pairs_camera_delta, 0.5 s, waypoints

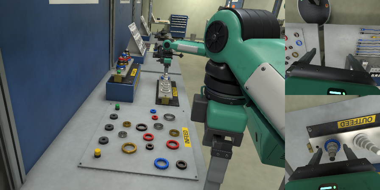R 162 -145 1498, -6 91 40, -7 39 -92, 72. L 117 112 370, -6 91 41, -24 38 -89, 110. Camera 537, 7 -91 -40

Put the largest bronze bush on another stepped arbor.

R: position x=-4 y=-56 z=-60 rotation rx=+0.2 ry=+0.0 rz=-0.1 | L: position x=+0 y=+0 z=+0 rotation rx=+0.1 ry=+0.0 rz=+0.0
